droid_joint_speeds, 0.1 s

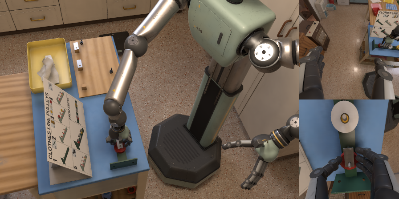R joints 67 -8 -91 33 -72 -14 -30, 578 19 58, -2 0 -100, -93 36 2, 34, tips 0 -27 145, 23 25 147, 0 25 147, -23 25 147. L joints 49 139 -61 138 -18 13 -172, 393 475 467, 72 -15 -68, -27 -96 -7, 126, tips 0 76 145, 23 -74 147, 0 -74 147, -23 -74 147. Torso joints 943. Base. Camera 912 602 1431, -36 -43 -83, -82 56 7

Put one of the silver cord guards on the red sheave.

[0.00, 0.00, 0.00, 0.00, 0.00, 0.00, 0.00, 0.70, 0.000, 0.033, 0.001, 0.000, 0.000, 0.000, 0.000, 0.000, 0.000, 0.000, 0.000, 0.000, 0.00, 0.00, 0.00, 0.00, 0.00, 0.00, 0.00, 0.00, 0.000, 0.000, 0.000, 0.000, 0.000, 0.000, 0.000, 0.000, 0.000, 0.000, 0.000, 0.000, 0.000, 0.000, 0.000, 0.00]
